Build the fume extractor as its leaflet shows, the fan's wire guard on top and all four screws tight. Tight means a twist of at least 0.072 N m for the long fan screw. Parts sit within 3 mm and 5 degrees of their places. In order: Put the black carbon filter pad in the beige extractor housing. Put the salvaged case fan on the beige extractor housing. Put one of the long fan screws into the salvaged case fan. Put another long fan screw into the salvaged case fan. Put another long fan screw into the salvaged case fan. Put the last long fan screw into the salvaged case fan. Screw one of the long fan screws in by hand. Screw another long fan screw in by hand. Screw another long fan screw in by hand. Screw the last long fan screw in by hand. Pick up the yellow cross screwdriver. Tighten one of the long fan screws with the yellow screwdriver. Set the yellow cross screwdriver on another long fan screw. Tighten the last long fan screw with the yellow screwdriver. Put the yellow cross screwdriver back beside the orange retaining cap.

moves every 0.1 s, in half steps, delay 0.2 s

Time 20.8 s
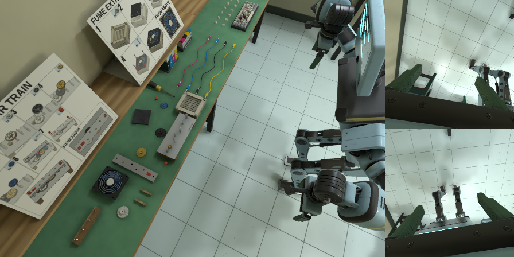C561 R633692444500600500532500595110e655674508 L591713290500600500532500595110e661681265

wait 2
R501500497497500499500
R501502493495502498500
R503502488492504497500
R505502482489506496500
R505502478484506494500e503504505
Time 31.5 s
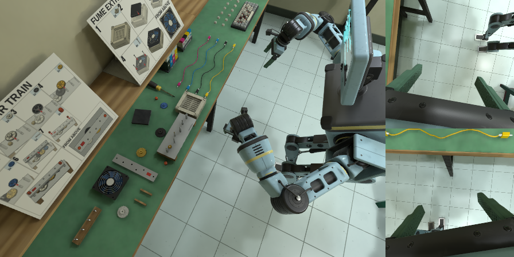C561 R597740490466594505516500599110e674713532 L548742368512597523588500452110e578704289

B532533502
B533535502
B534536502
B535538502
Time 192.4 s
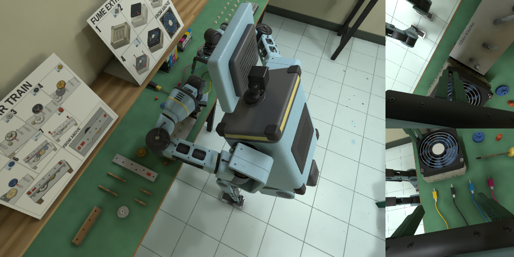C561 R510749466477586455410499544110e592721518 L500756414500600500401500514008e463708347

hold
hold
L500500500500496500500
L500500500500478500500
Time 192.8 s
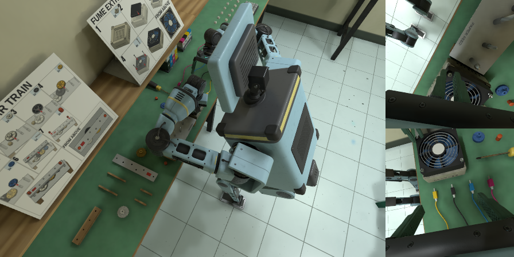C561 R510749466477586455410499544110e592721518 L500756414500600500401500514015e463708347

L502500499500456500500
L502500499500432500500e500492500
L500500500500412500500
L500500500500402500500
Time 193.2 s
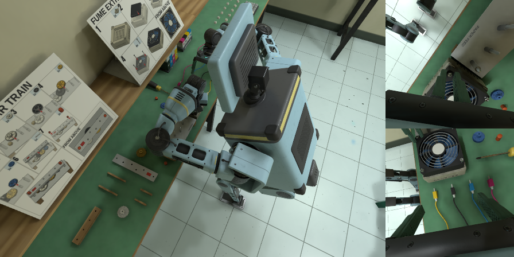C561 R510749466477586455410499544110e592721518 L500755414500600500400500503015e463708347

L500500500500400500500e501486497
L500500500500400500500
L500500500500400500500
L500502500500400500500
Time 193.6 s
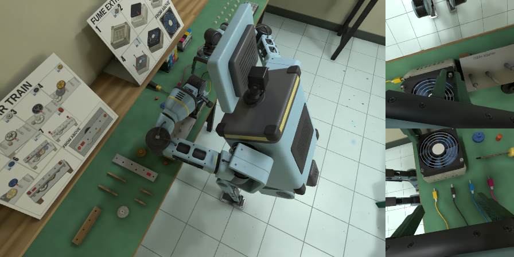C561 R510749466477586455410499544110e592721518 L501756414500600500418500442015e463706347

L500500500500400500500e502486499
L500500500502400499500
L500500500502400499500
L500502500499400498500e500494500
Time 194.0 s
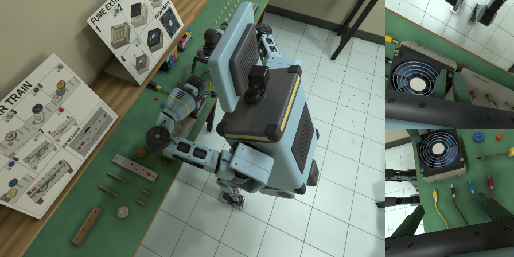C561 R510749466477586455410499544110e592720518 L501756414499600500488500401015e464704347

L498500501500400500500
L500498500500400500500
L500498500500404500500e502484499
L499500498499420498500
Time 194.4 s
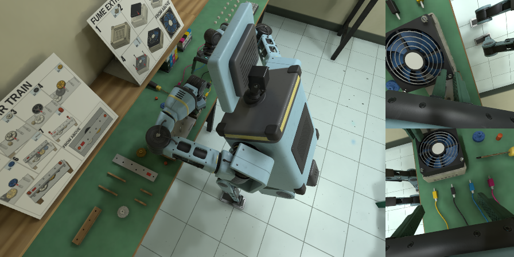C561 R510749466478586455410499544110e592721518 L501756414500600500558501419015e464703347

L500500500500442500500
L500500500500468500500
hold
hold
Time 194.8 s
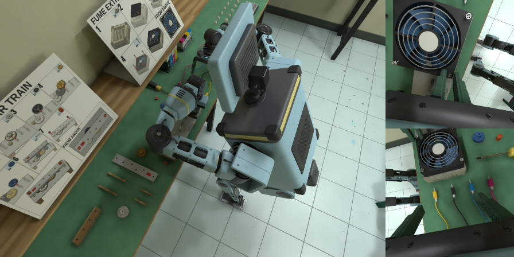C561 R510749466477586455410499544110e592721518 L501756414500600500592500461015e464700346

hold
hold
L500502500
hold
hold
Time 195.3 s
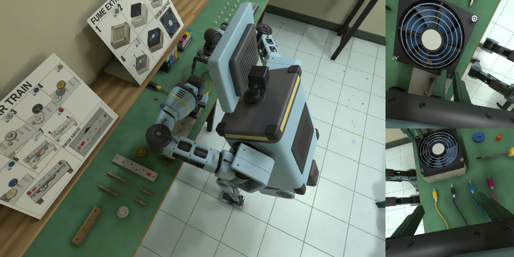C561 R510749466477586455410499544110e592721518 L501756414500600500595500469015e464700346

hold
L500500500500480500500
L500500500500458500500
L500500500500434500500e501488497
L500500500502416499500
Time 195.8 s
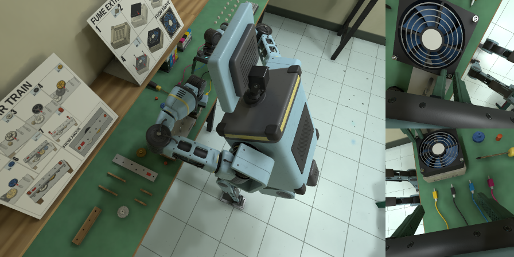C561 R510749466477586455410499544110e592721518 L501756414500600500597500475015e464700346

L500500500502406499500
L500500500500404500500e503486501
L500500500500404500500
L500500500500404500500e504480498
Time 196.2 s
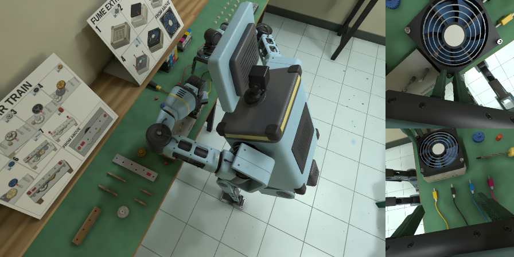C561 R510749466477586455410499544110e592720518 L501756414500600501595500531015e464698346

L500500500499404498500
L500500500500404500500
L500500500502404499500e503486496
L500500500502406499500
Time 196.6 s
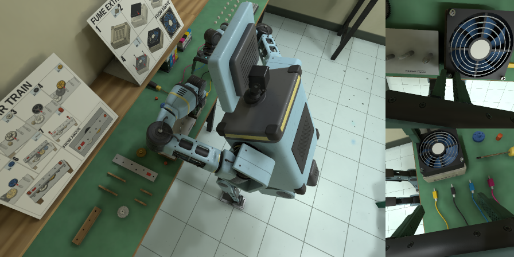C561 R510749466477586455410499544110e592721518 L501756414500600500551500586015e465695346

L500500500500406500500e506478499
L500500500500408500500
L501500502500424500500
L500500500500444500500
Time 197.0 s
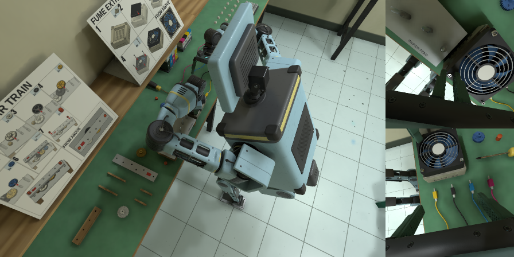C561 R510749466477586455410499544110e592721518 L500756414500600500484500599015e466691346

L500500500500470500500
hold
hold
L500500500500500500497
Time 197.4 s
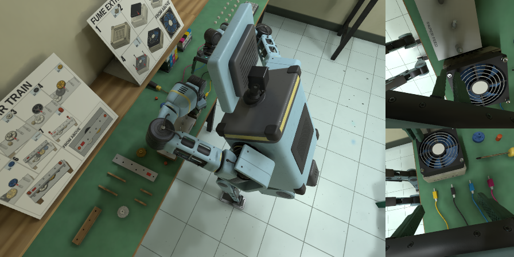C561 R510749466477586455410499544110e592721518 L501756414500600500444500583015e467689346

hold
L500500500500500500497
hold
L500500500500500500497
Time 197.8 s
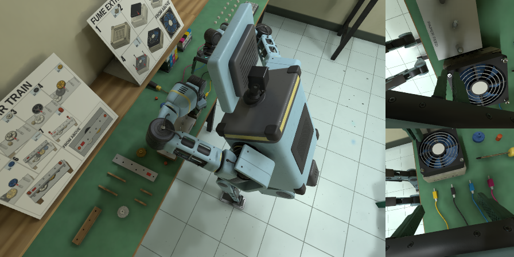C561 R510749466477586455410499544110e592721518 L501756414500600500444500583012e467689346

hold
L500500500500504500500
L500500500500522500500
L500500500500542500500
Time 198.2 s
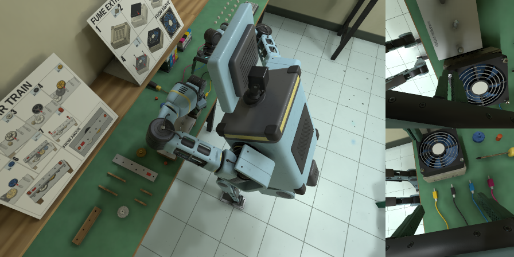C561 R510749466477586455410499544110e592721518 L501756414500600500444500583008e467689346

L500500500500568500500e496512500
L500500500500588500500
L498500501500596500500e496516500
L498500501500598500500
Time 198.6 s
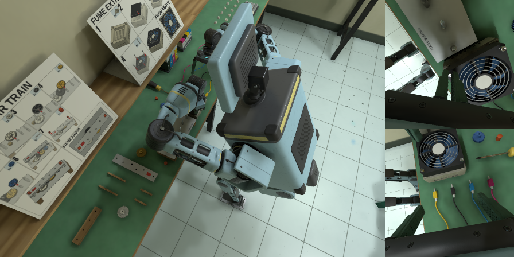C561 R510749466477586455410499544110e592721518 L501756414500600500471500596008e466691346

L499500503500600500500e498510501
L501500502500600500500
L501500502500598500500
L501500502500598500500
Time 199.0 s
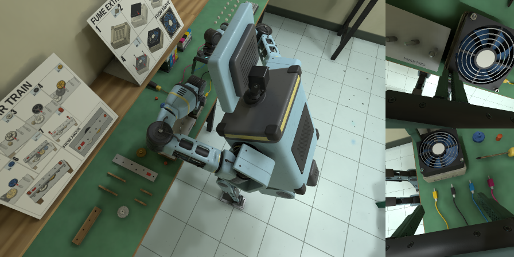C561 R510749466477586455410499544110e592721518 L501756414500600500542500591008e465694346

L499500503501600502500e498510501
L499500503500600500500
L499500503500598500500
L501500502500598500500e496512502
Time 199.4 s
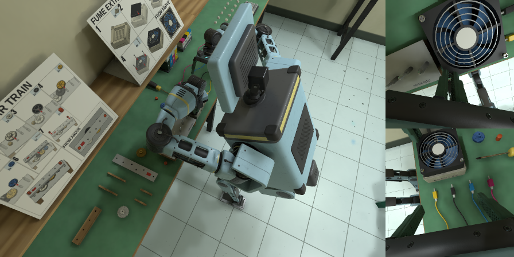C561 R510749466477586455410499544110e592721518 L501756414500600500588500548008e464697346

L501500502501600502500
L501500502500596500500
L500500500500578500500
L500500500500556500500e499500498
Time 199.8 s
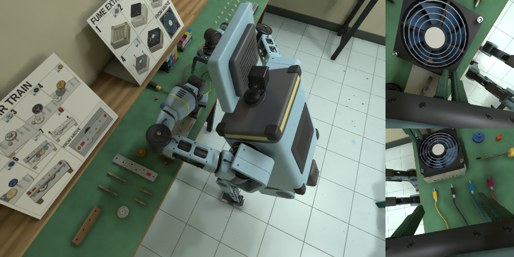C561 R510749466477586455410499544110e592721518 L501756414500600500595500468008e464700346

L500500500500532500500
hold
hold
hold
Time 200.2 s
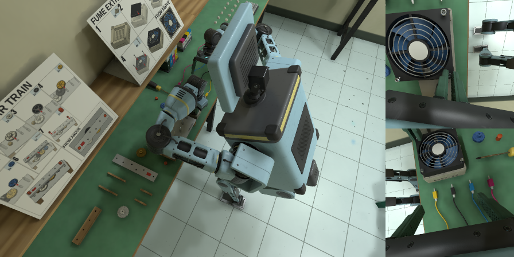C561 R510749466477586455410499544110e592721518 L501756414500600500573500432008e464701346

L500500500500522500500
L500500500500546500500
L500500500500556500500
L500500500500552500500
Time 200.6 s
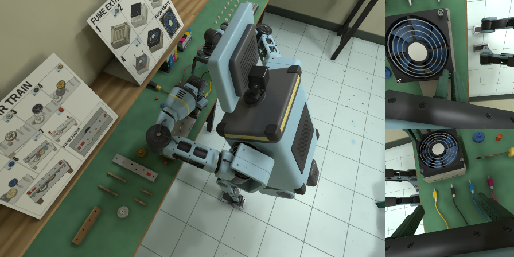C561 R510749466477586455410499544110e592721518 L501756414500600500571500429008e464702346

L500500500500532500500
L500500500500512500500
hold
hold
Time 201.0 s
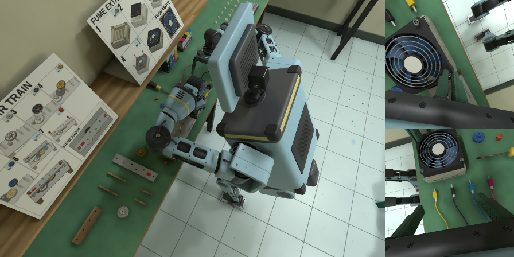C561 R510749466477586455410499544110e592721518 L501756414500600500538500408008e463703347

L500498500500522500500
L500498500500546500500e500498500
L500498500500556500500
L500498500500552500500
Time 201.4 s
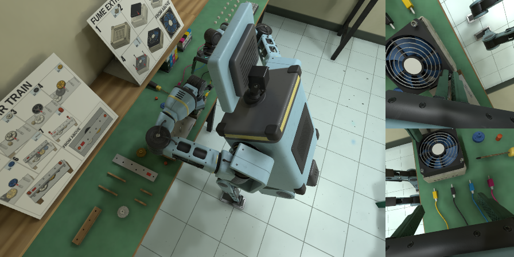C561 R510749466477586455410499544110e592721518 L501756414500600500536500407008e463704347

L500498500500534500500
hold
hold
hold
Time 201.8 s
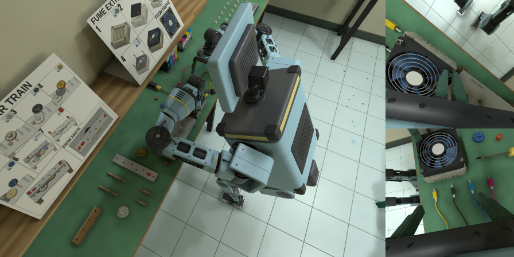C561 R510749466477586455410499544110e592721518 L500756414500600500497500400008e463704347

hold
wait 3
L502496499500522500500
L500496500500546500500
L500498500500556500500e500500500
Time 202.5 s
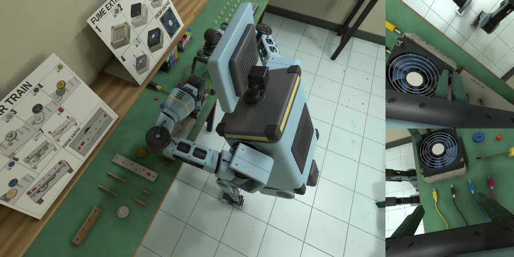C561 R510749466477586455410499544110e592721518 L500756414500600500495500400008e463705347

L500498500500554500500
L500498500500534500500
hold
hold
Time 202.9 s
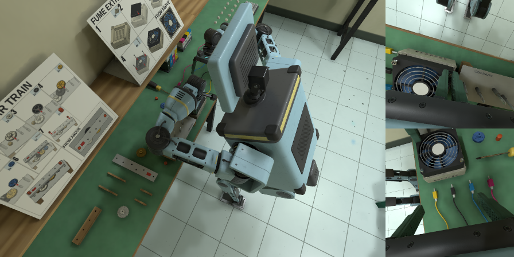C561 R510749466477586455410499544110e592721518 L501756414500600500461500408008e463705347

L500498500501522502500
L500498500501546502500
L500498500500556500500
L502498499500552500500
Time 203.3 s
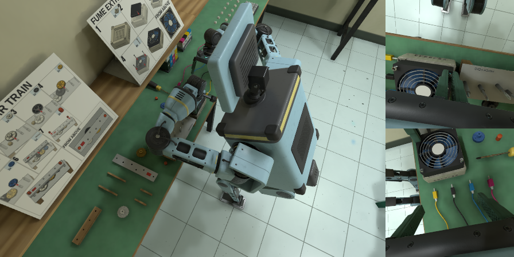C561 R510749466477586455410499544110e592721518 L501756414499600500446500416008e463706347

L502498499500534500500
hold
hold
hold
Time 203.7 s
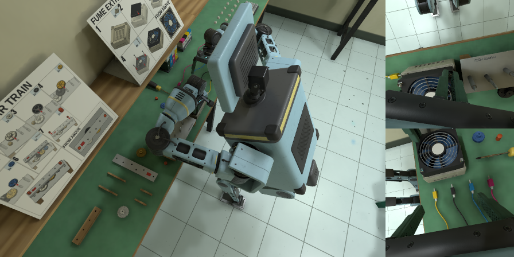C561 R510749466477586455410499544110e592721518 L501756414500600500423500436008e463707347

L500498500500522500500e500496500
L500498500500546500500
L500498500500556500500
L500498500500552500500
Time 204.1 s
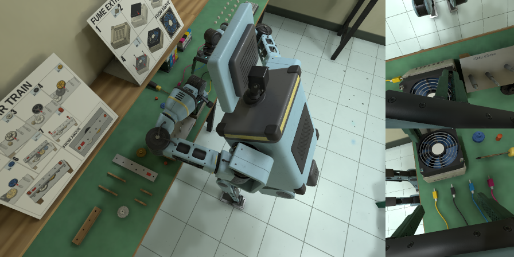C561 R510749466477586455410499544110e592721518 L501756414499600500417500445008e463707347

L500498500500532500500
L500498500500512500500
hold
hold
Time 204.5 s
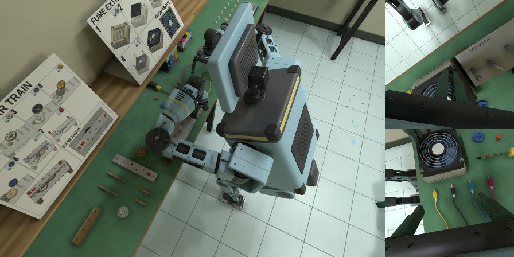C561 R510749466477586455410499544110e592721518 L501756414500600501404500471008e463708347

L500498500500524500500e500494500
L500498500500546500500
L500498500500556500500
L500498500500552500500
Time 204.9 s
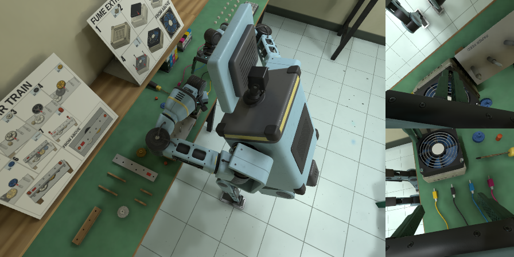C561 R510749466477586455410499544110e592721518 L501756414500600501401500484008e463708347

L500498500500534500500
hold
hold
hold
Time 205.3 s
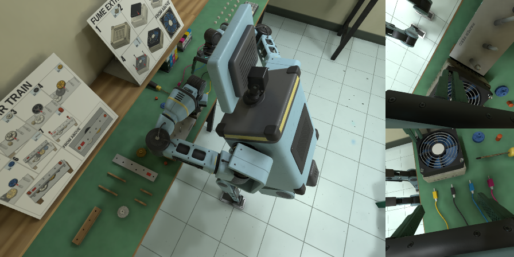C561 R510749466477586455410499544110e591721518 L500756414500600500401500514008e463709347

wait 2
L500498500500502500500
L500498500500504500500
L502498499500506500500
L502498499500506500500
L502498499500508500500
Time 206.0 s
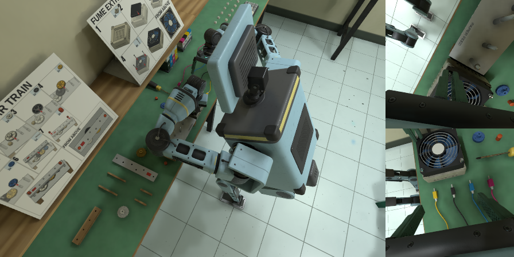C561 R510749466477586455410499544110e591721518 L500756414500600500401500515008e463709347

L500498500500506500500
L500498500500504500500
hold
hold
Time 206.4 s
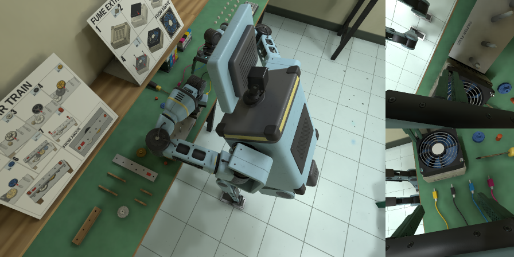C561 R510749466477586455410499544110e591721518 L500756414500600501402500520008e463709347

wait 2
L500498500500502500500
L502498499500506500500
L502498499500506500500
L500498500500506500500
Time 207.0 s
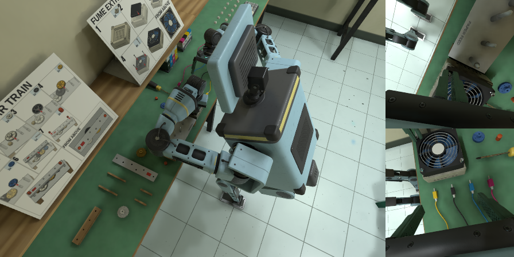C561 R510749466477586455410499544110e591721518 L500756414500600500402500521008e463709347

L500498500500506500500
L500498500500506500500
L500498500500508500500
L500498500500508500500
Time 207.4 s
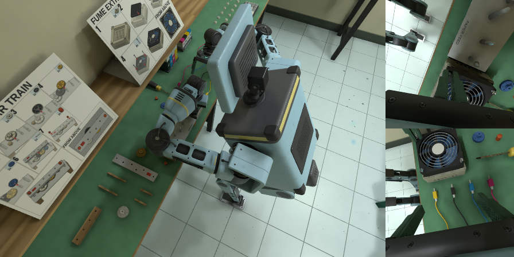C561 R510749466477586455410499544110e591721518 L501756414500600501403500525008e463709347

L500498500500506500500
L500498500500506500500
L501500502500506500500
L501500502500506500500
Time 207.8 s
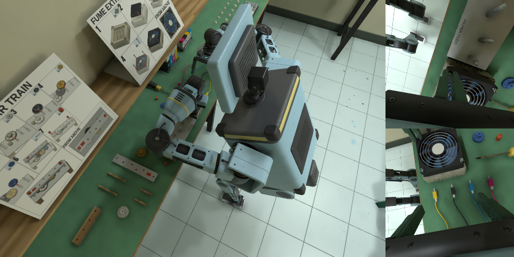C561 R510749466477586455410499544110e591721518 L501756414500600501405500530007e463710347

hold
hold
L500500500500500500507
hold
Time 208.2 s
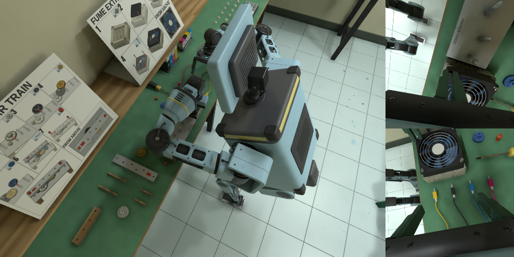C561 R510749466477586455410499544110e591721518 L501756414500600500406500534008e463710347

hold
L500500500
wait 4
L500502500
hold
hold
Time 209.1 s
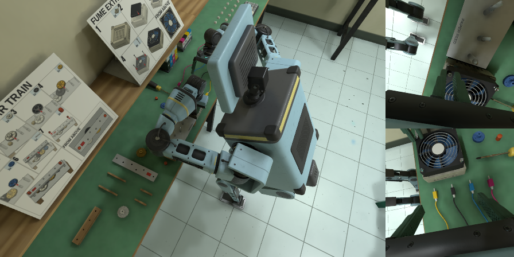C561 R510749466477586455410499544110e591721518 L501756414500600500406500534015e463710347

hold
L500500500500456500500
L500500500500412500500e500492500
L500500500500392500500
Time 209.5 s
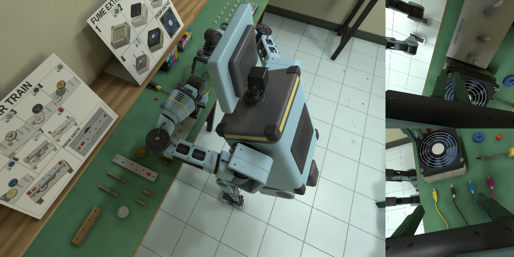C561 R510749466477586455410499544110e591721518 L501756414500600500405500531015e463710347

L500500500500398500500
L500500500500436500500e501488497
L500500500500476500500
hold
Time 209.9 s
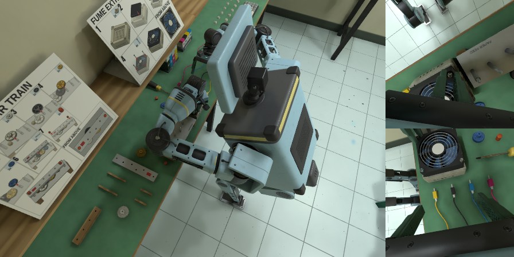C561 R510749466477586455410499544110e591722518 L501756414500600500408500460014e463709347

hold
L500500500500502500486
hold
L500500500
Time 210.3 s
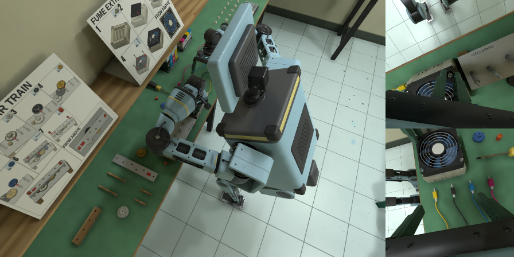C561 R510749466477586455410499544110e592721518 L501756414500600500410500456013e463707347

hold
L500500500500504500500
L500500500500522500500
L500500500500540500500
L500500500500532500500
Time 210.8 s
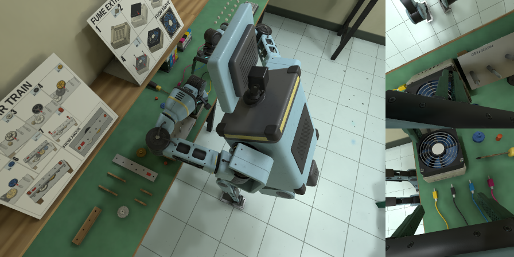C561 R510749466477586455410499544110e592721518 L501756414500600500410500457008e463707347

hold
hold
L500500500500500500514
L500500500500500500511
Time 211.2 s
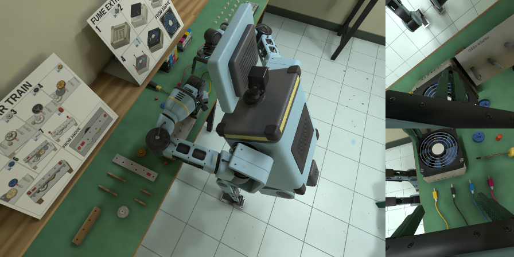C561 R510749466477586455410499544110e592721518 L501756414500600500403500475008e463708347

hold
hold
L500498500
R504500507 L500490500
R506500513 L500480500
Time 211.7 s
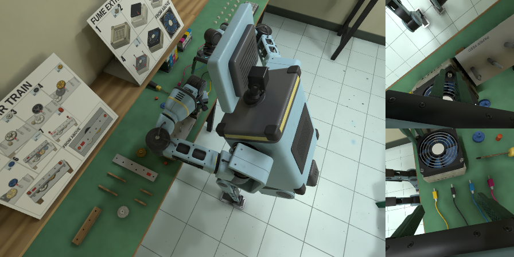C561 R510749466477586455410499544110e592721518 L501756414500600500403500475019e463708347

R508500516 L500478500500490500500
R508500516 L500484500500474500500
R508500516 L498492501500456500500
R507500514 L496496502500440500500
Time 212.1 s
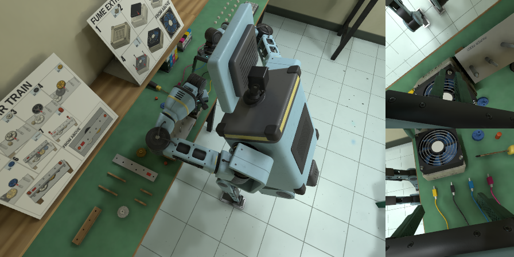C561 R511749468477586455410499543110e593721518 L501753414500600500404500473019e463706347

R507500514 L495500503500424500500e500484496
R508500516 L493500504500410500500
R508500516 L491500504500406500500
R506500517 L489500505500406500500
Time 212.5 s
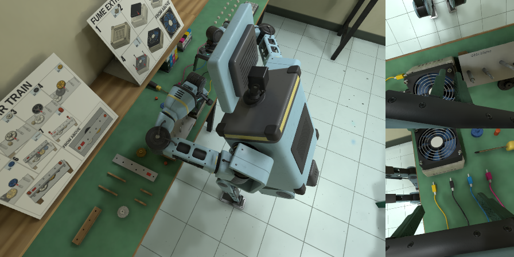C561 R512749472477586455410499544110e596721518 L500752414500600500424500435019e463704347

R506500517 L487500506500404500500e500486496
R507500514 L486500507502404499500
R506500508 L484500508502406499500
L482500509500406500500
